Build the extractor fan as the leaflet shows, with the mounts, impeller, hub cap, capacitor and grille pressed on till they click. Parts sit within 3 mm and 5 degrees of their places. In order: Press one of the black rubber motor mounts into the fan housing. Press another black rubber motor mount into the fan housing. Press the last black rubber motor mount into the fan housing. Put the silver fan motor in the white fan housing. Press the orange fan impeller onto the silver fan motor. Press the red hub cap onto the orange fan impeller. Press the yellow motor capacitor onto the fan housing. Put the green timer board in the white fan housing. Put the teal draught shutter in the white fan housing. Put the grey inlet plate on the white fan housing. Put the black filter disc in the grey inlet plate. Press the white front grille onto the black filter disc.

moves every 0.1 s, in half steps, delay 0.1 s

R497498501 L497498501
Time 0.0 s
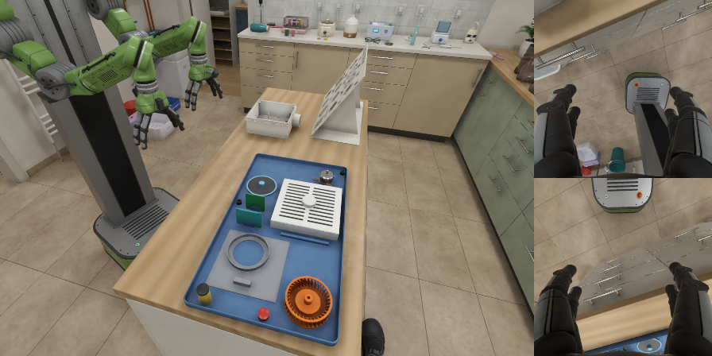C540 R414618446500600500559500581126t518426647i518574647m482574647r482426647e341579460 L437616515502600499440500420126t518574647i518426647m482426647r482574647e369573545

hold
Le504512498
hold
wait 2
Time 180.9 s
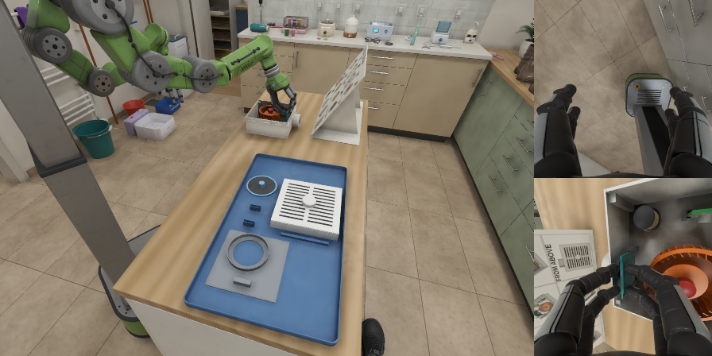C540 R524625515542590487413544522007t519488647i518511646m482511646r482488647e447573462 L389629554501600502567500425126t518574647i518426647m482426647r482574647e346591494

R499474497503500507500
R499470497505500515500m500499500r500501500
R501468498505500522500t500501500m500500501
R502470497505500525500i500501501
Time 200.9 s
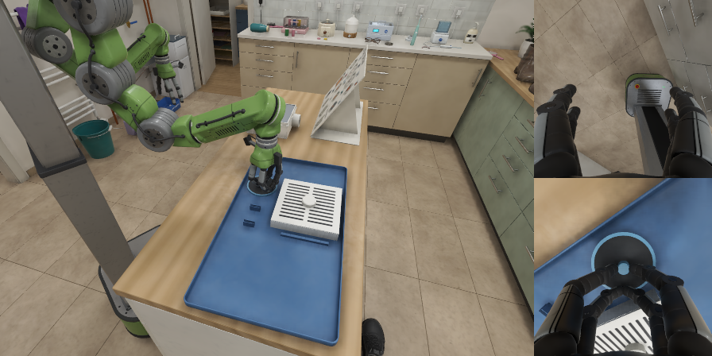C540 R502638408500600500568500574013t519487647i518516647m482505646r482494646e427596416 L389629553501600502567500425126t518574647i518426647m482426647r482574647e346591494

R500454533
R501436558500502500500
R501430572
R502428582500502500500
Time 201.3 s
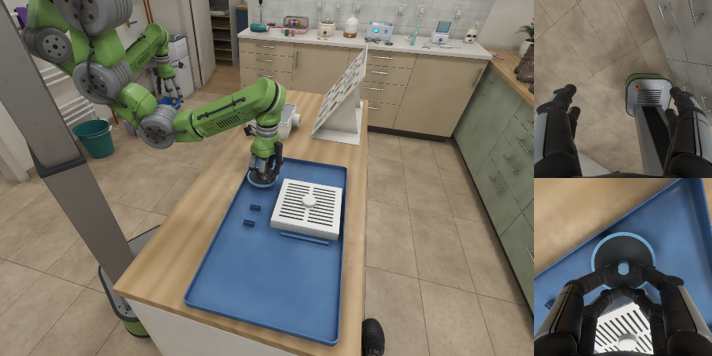C540 R503629416500600500568500573013t519487647i518516647m482505646r482494646e429591418 L389629553501600502567501425126t518574647i518426647m482426647r482574647e346591494

R503432588
R505440593502502501500
R504450598502502501500
R504462602502502501500
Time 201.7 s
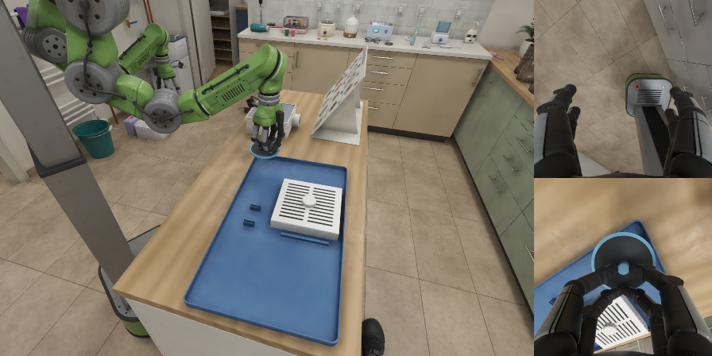C540 R504616434500600500569500572013t519487647i518516647m482505646r482494646e433580423 L389629553501600502567500425126t518574647i518426647m482426647r482574647e346591494

R506474606
R505484608502502501500
R505492608
R504498609501502498500
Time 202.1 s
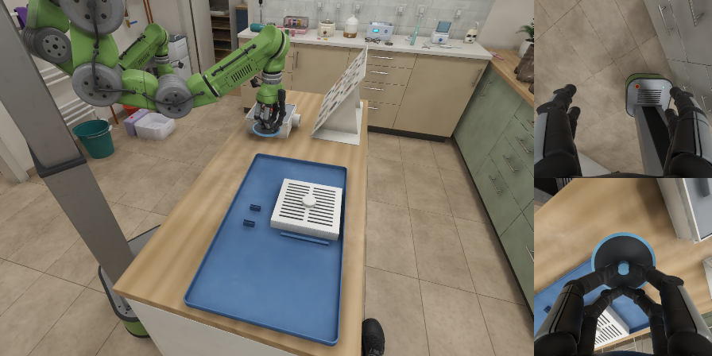C540 R505611456499600499570501571013t519487647i518516647m482505646r482494646e440575431 L389629553501600502567500425126t518574647i518426647m482426647r482574647e346591494

R503500611
R504502612503502499500
R506504610
R507508609503502499500
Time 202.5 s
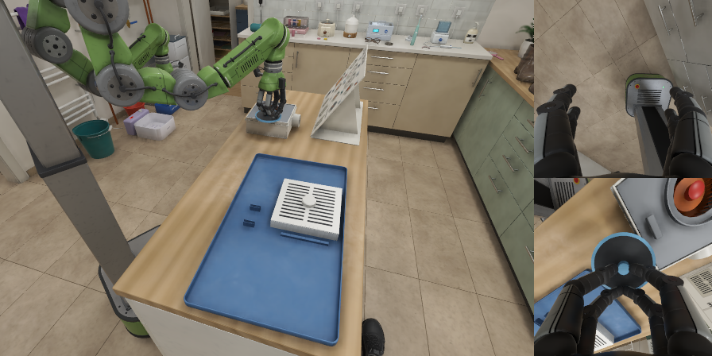C540 R506611477499600499571501571013t519487647i518516647m482505646r482494646e445575440 L389629554501600502567500425126t518574647i518426647m482426647r482574647e346591494

R507510609
R507514609504502498500
R506518601
R504520579502502497500
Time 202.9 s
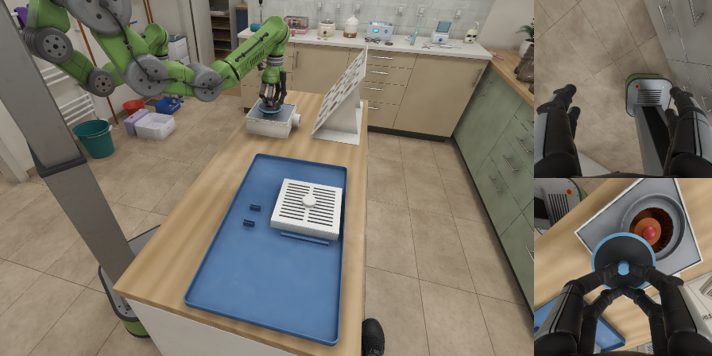C540 R508614502499600499572501570013t519487647i518516647m482505646r482494646e453575457 L389629554501600502567500425126t518574647i518426647m482426647r482574647e346591494

R502522553
R501514524
R501506506
hold
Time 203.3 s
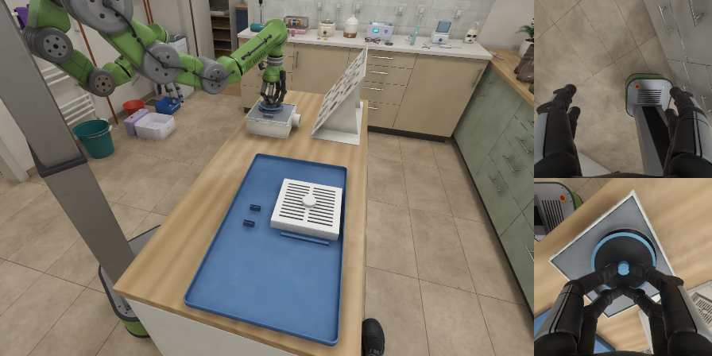C540 R509618513500600499572501569013t519487647i518516647m482505646r482494646e455574462 L389629554501600502567500425126t518574647i518426647m482426647r482574647e346591494

R500500496503500499500
hold
hold
hold
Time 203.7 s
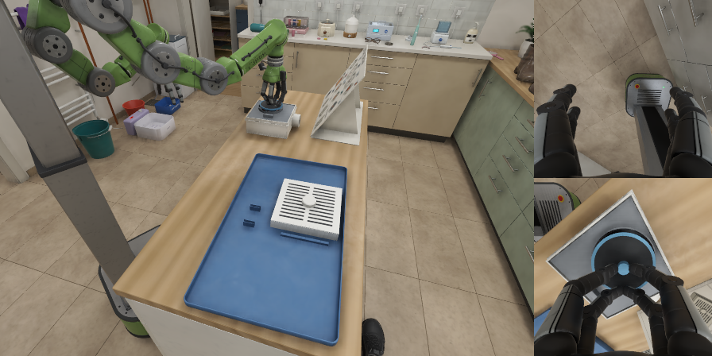C540 R509618512500600500572500569013t519487647i518516647m482505646r482494646e455574461 L389629554501600502567500425126t518574647i518426647m482426647r482574647e346591494

hold
R498498496
R499498494
Re497462498
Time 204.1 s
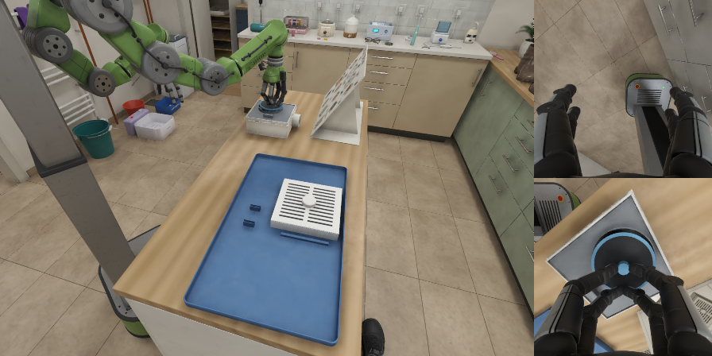C540 R509618512500600500572500569013t519487647i518516647m482505646r482494646e454574461 L389629554501600502567500425126t518574647i518426647m482426647r482574647e346591494

Re498462499
Re498462499
Re498462499
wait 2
R497502501
R495504504
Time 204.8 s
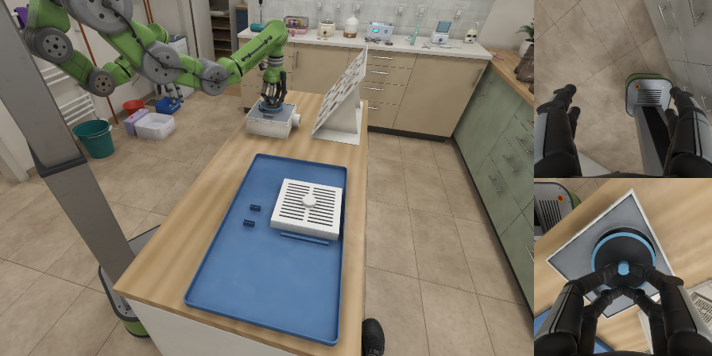C540 R509619512500600500572500569013t519487647i518516647m482505646r482494646e454574461 L389629554501600502567500425126t518574647i518426647m482426647r482574647e346591494

R495508504
R497510501
R498512496
R498510496
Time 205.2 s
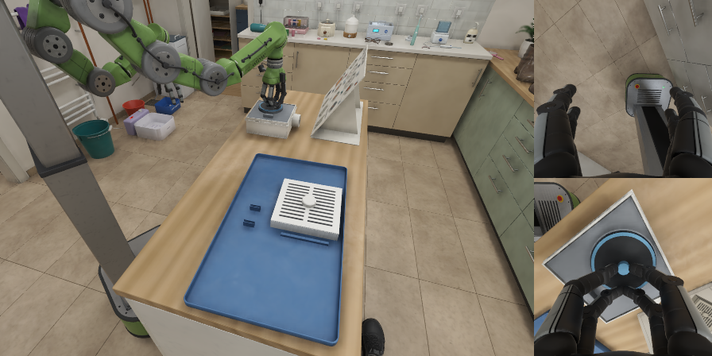C540 R509621513500600500572500569013t519487647i518516647m482505646r482494646e454575461 L389629554501600502567500425126t518574647i518426647m482426647r482574647e346591494

hold
R498502499
hold
hold
Rt500507498i500490497m500492497r500508497
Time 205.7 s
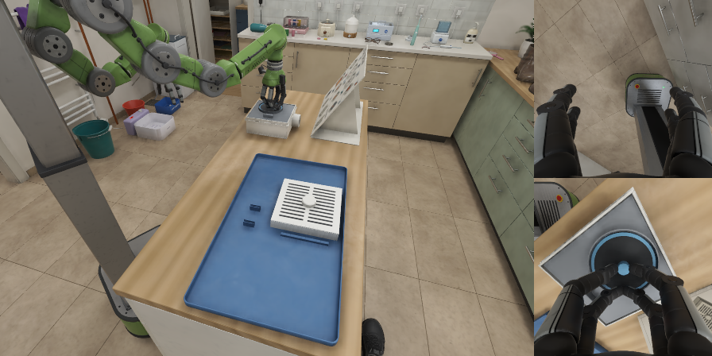C540 R509622513500600501572500569015t519486647i518517647m482506646r482493646e454576461 L389629554501600502567500425126t518574647i518426647m482426647r482574647e346591494

Rt500502499i500497499m500497499r500503499
Rt500499500i500501500m500501500r500499500
Rt500499500i500501500m500501500r500499500
Rt500498500i500502500m500502500r500498500
Rt500498500i500502500m500502500r500498500
Rt500494500i500506500m500507500r500493500
R499498497t500492500i500509500m500513500r500489500
Rt500492500i500509500r500490500
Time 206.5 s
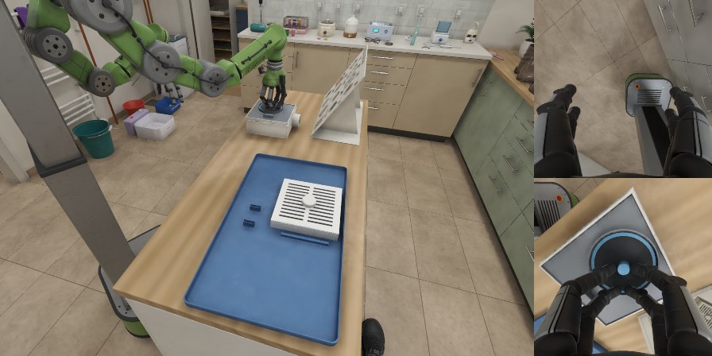C540 R509622513500600500572500569027t519480647i518522647m482513646r482486646e454576461 L389629554501600502567500425126t518574647i518426647m482426647r482574647e346591494

Rt500496500i500505500r500493500
R499494497t500502500i500501500
R499470494i500498500
R501450484i500497500m500501500
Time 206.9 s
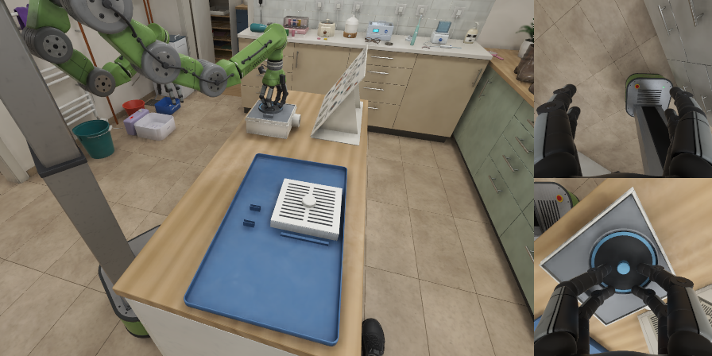C540 R509621513500600500572500569034t519477647i518527647m482520646r482480646e454575461 L389629554501600502567500425126t518574647i518426647m482426647r482574647e346591494

R509456449i500496500
R518480409i500496500
R521500385499498502500
R523510379i500498500
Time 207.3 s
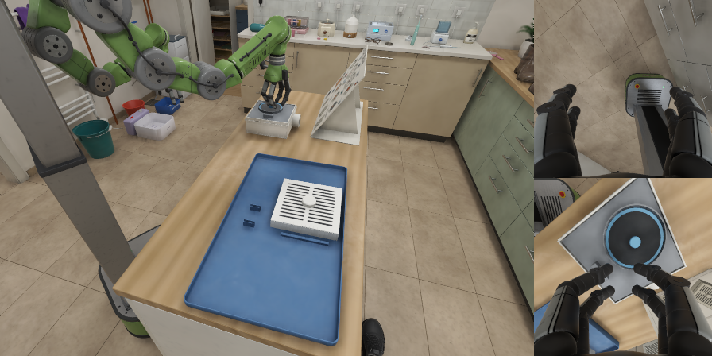C540 R512614497501600501572499570027t519479647i518522647m482521647r482479646e454577453 L388629554501600501567500425126t518574647i518426647m482426647r482574647e346591494

R523514379
R520514380
R520512383497498501500
R520510383
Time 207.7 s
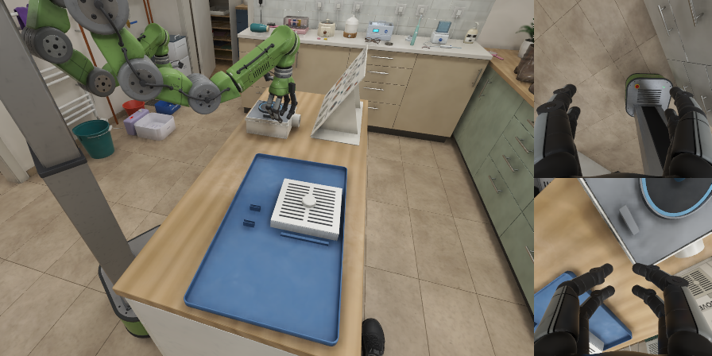C540 R516617473500600501571499570026t519479647i518521647m482521647r482479646e451581440 L389629553501600502567500425126t518574647i518426647m482426647r482574647e346591494

R522510384
R522512384500498500500
R520512383
R519512381
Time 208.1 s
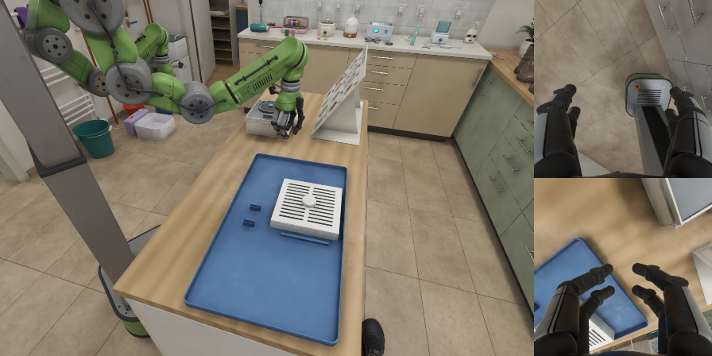C540 R521620449500600502570499571026t519479647i518521647m482521647r482479646e450583430 L389629553501600502567500425126t518574647i518426647m482426647r482574647e346591494

R520512383497498501500
R522512384
R521510385
R518510386498500499500
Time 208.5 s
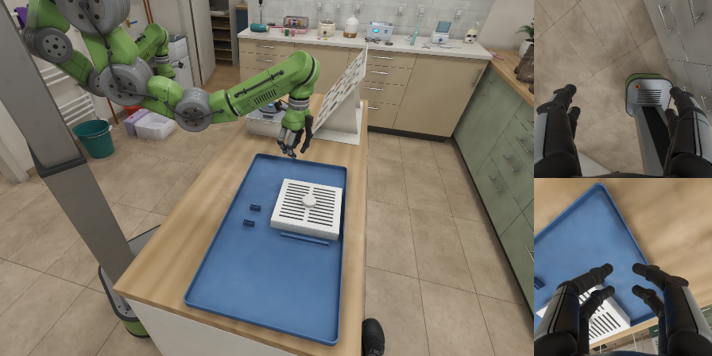C540 R525622425499600501570500572026t519479647i518521647m482521647r482479646e452583421 L389629553501600502567500425126t518574647i518426647m482426647r482574647e346591494

R519512384498498499500
R520512383
R519512384
R519510389
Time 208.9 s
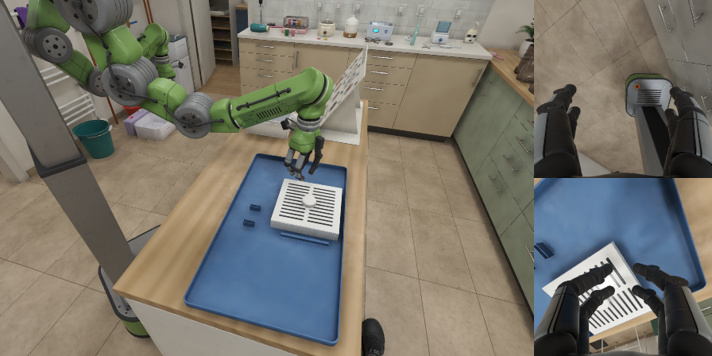C540 R530625401499600501569500573026t519479647i518521647m482521647r482479646e455583412 L389629553501600502567500425126t518574647i518426647m482426647r482574647e346591494

R515508405498498499500
R510506428
R504502460
Re492464497
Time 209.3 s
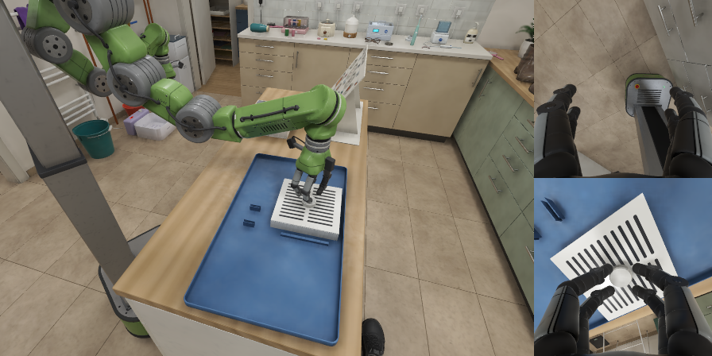C540 R533627386499600501568500573026t519479647i518521647m482521647r482479646e459581406 L389629553501600502567500425126t518574647i518426647m482426647r482574647e346591494

hold
hold
hold
Re491468504
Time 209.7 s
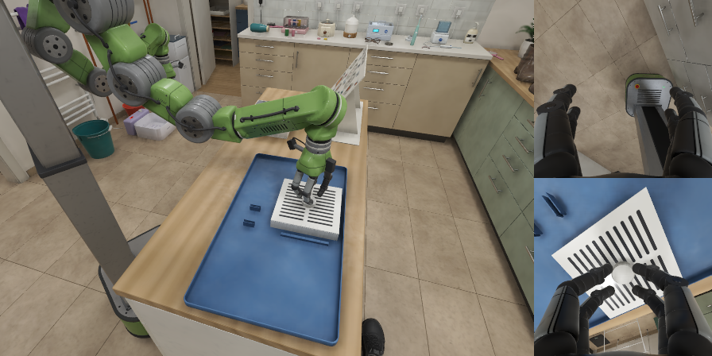C540 R533627386500600500568500573026t519479647i518521647m482521647r482479646e459581406 L389629553501600502567500425126t518574647i518426647m482426647r482574647e346591494

R496498502
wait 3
R500506500t500495500i500505500m500505500r500494500
R501514498t500493500i500507500m500507500r500493500
R499524497
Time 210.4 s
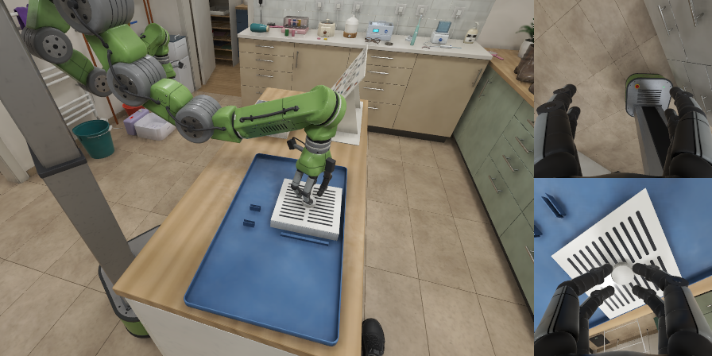C540 R533628386499600500568500573031t519476647i518523647m482523647r482477646e459581406 L389629553501600502567500425126t518574647i518426647m482426647r482574647e346591494

R498528499
R497520501
hold
hold
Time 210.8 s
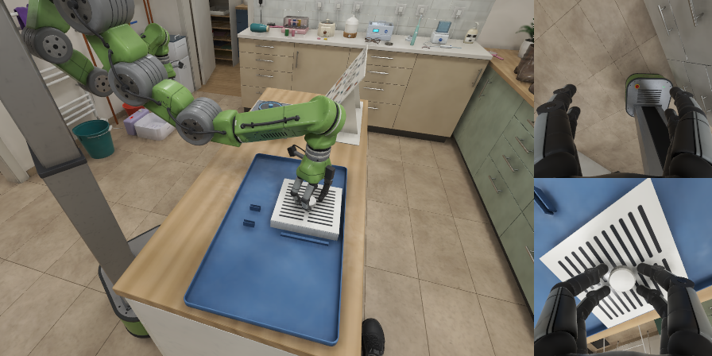C540 R533632386499600500568500573040t519472647i518528647m482527646r482472646e459583406 L389629553501600502567500425126t518574647i518426647m482426647r482574647e346591494

Rt500503500i500497500m500498500r500502500
Rt500506500i500495500m500495500r500505500
hold
Rt500506500i500495500m500495500r500505500
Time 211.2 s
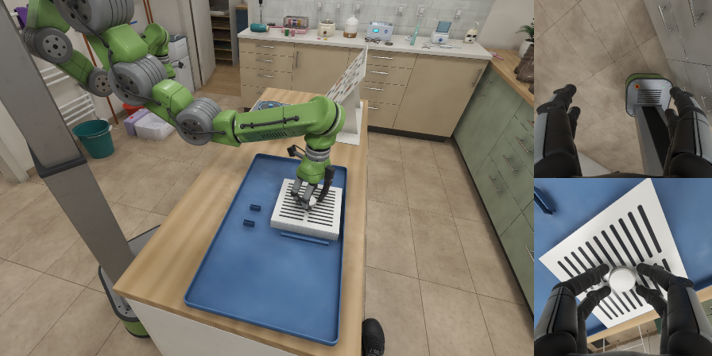C540 R533632386500600500568500573035t519475647i518526647m482526646r482474646e458583406 L389629553501600502567500425126t518574647i518426647m482426647r482574647e346591494

Rt500506500i500495500m500495500r500504500
Rt500503500i500495500r500504500
Rt500500499i500495500m500495500r500504500
Ri500495500m500500501r500504500
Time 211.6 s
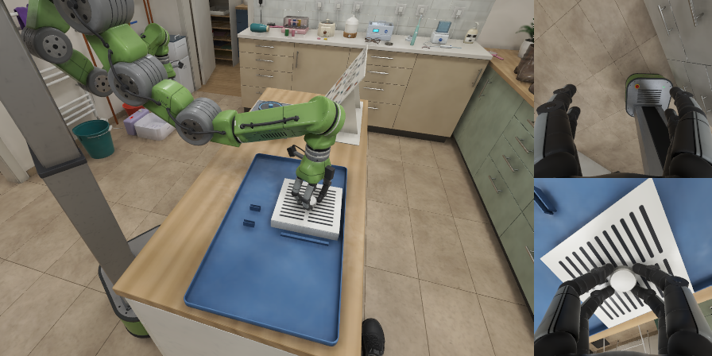C540 R533632386500600500568500573024t519480647i518520647m482520647r482480646e458583406 L389629553501600502567500425126t518574647i518426647m482426647r482574647e346591494

Rt500502500i500499500m500499500r500501500
Rt500509498i500490497m500490497r500510497
Rt500515495i500481492m500481492r500519492
Rt500518493i500475489m500475489r500525489
Ri500476489
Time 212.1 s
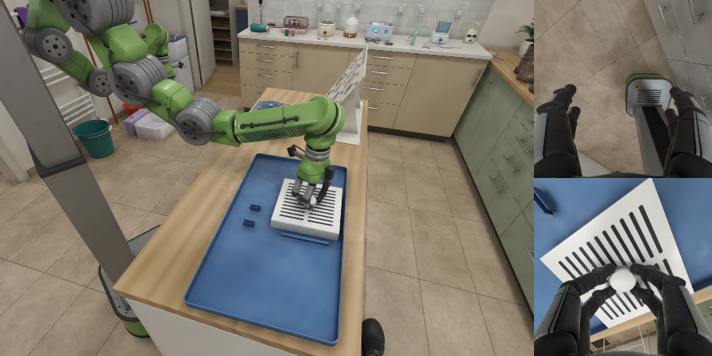C540 R533632386500600500568500573018t519483646i518517646m482517646r482482646e458583406 L389629553501600502567500425126t518574647i518426647m482426647r482574647e346591494

Rt499515493m500478490
hold
R497492501
R495468504
R495442516500498500500
R488440549500484500500
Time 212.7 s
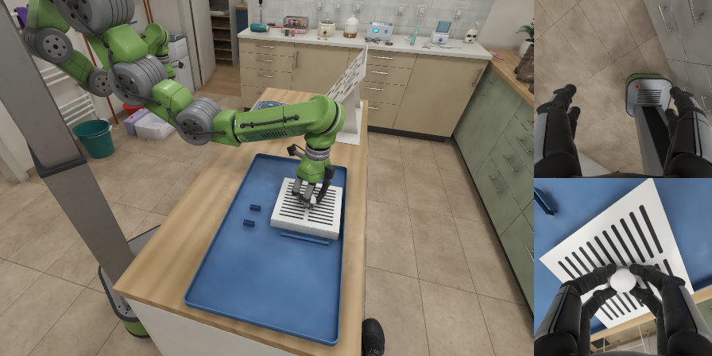C540 R533629386500600500568500573017t519484646i518517646m482517646r482483646e458581406 L389629553501600502567501425126t518574647i518426647m482426647r482574647e346591494

R479454584500468500500
R473468609500460500500
R475474614500458500500
R475478614500458500500
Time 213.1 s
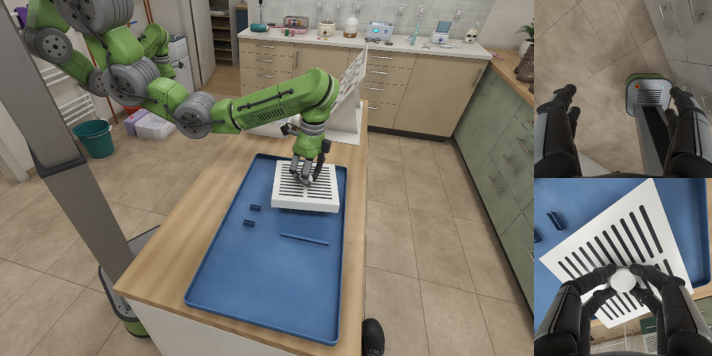C540 R530620404500600500551500586017t519484646i518517646m482517646r482483646e454581414 L389629553501600502567501425126t518574647i518426647m482426647r482574647e346591494

R475478614502458501500
R473478613502460501500
R473476613502458501500
R472476615502458501500
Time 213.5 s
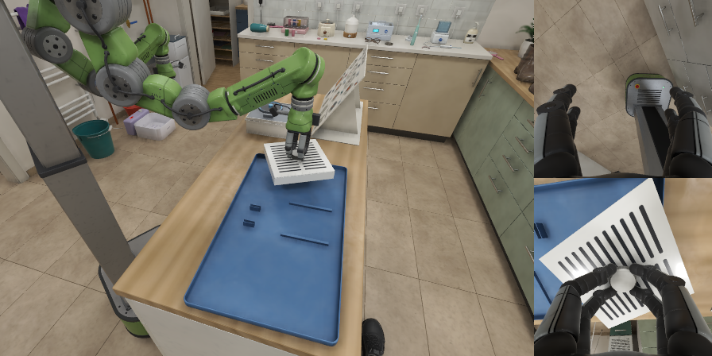C540 R525616428500600500524500597017t519484646i518517646m482517646r482483646e450579423 L389629553501600502567501425126t518574647i518426647m482426647r482574647e346591494

R472478615502458501500
R473478613500458500500
R474478611500460500500
R474476611502460501500
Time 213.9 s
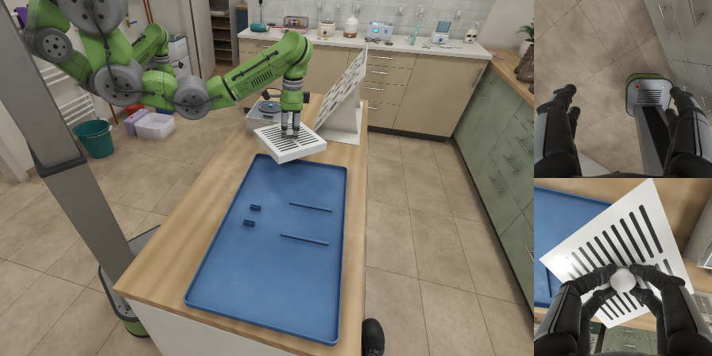C540 R521613449500600500498500600016t519484646i518517646m482517646r482483646e449576429 L389629553501600502567501425126t518574647i518426647m482426647r482574647e346591494

R475476610502460501500
R475476610502458501500
R473478609502458501500
R473480609503460499500i501478490
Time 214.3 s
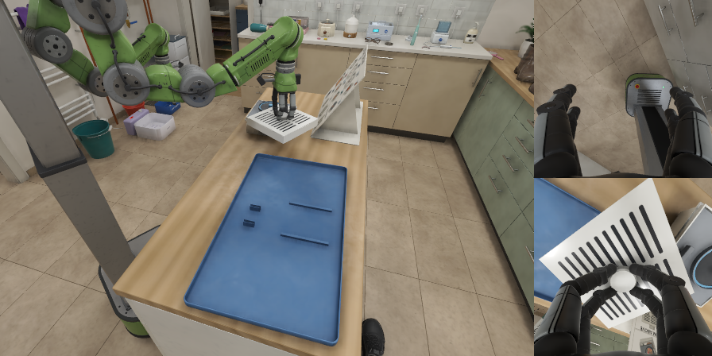C540 R516609472499600499469501595016t519484646i518517646m482517646r482483646e450572439 L389629553501600502567501425126t518574647i518426647m482426647r482574647e346591494

R474478607501460498500
R473478609501460498500
R473482606503460499500
R476500594502466501500
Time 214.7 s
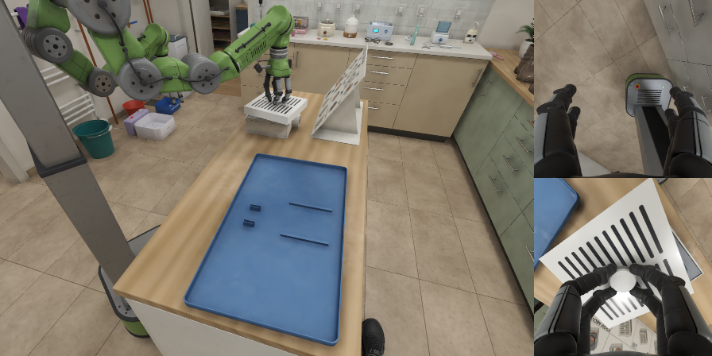C540 R510604499500600499440501580016t519485645i518517646m482517646r482483646e452566454 L389629554501600502567500425126t518574647i518426647m482426647r482574647e346591494

R482522576502474501500
R490542546503486499500
R496550514
R498534496m501479491r501522491
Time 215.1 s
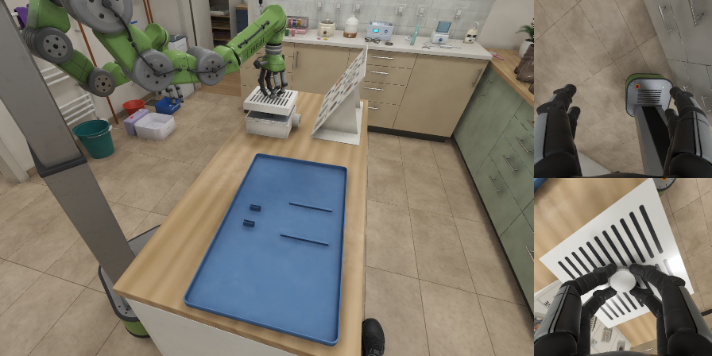C540 R507610513499600499428500569016t519485645i518516646m482517646r482483646e453568460 L389629554501600502567500425126t518574647i518426647m482426647r482574647e346591494

hold
R499498494501500498500
hold
hold
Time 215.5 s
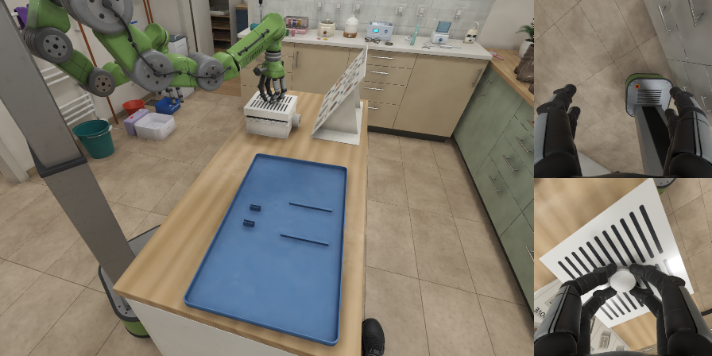C540 R507613512499600500428500570016t519485645i518516646m482517646r482483646e452570459 L389629553501600502567500425126t518574647i518426647m482426647r482574647e346591494

R503498495503500502500
R506498490505500503500
R506502487506500502500
R504506490506500502500
